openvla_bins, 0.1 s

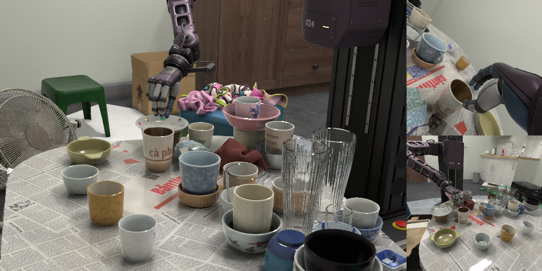R -95 -55 1438, -18 98 -1, -36 -7 -93, 29, tips 13 18 105, 20 61 105, 5 60 105, -8 34 56, -18 32 50. Camera 569, 3 -94 -34

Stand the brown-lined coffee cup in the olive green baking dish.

128 137 131 128 128 128 94 128 128 128 128 128 128 128 128 128 128 128 128 128 128 128
